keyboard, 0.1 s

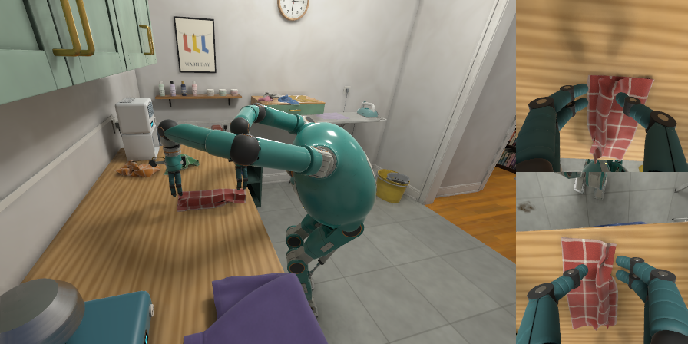R -60 470 842, 0 100 0, 25 0 -97, 40, tips 0 -29 145, 12 28 146, -12 28 146. L -298 468 778, 0 100 -1, -25 1 97, 39, tips 0 29 145, 12 -28 147, -12 -28 147. Base. Camera 1433, 1 44 90, 100 -3 0

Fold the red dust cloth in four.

R> r4 x1 L> a1 r4 w1
